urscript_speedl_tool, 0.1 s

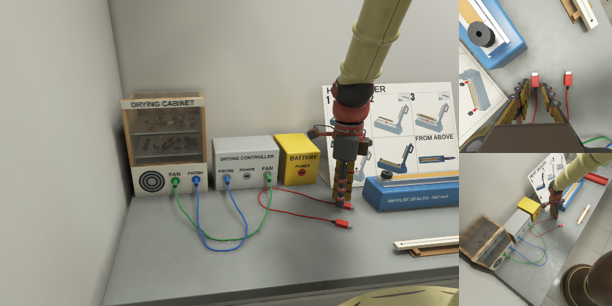R 289 429 631, 7 100 -3, -42 0 -91, 28. Base. Camera 461, 0 44 90, 100 0 0

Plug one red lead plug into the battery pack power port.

speedl(in_tool([0.000, -0.002, 0.015, 0.00, 0.00, 0.00]), a=5)
rq_move(201)
set_base([0.000, 0.000, 0.00])
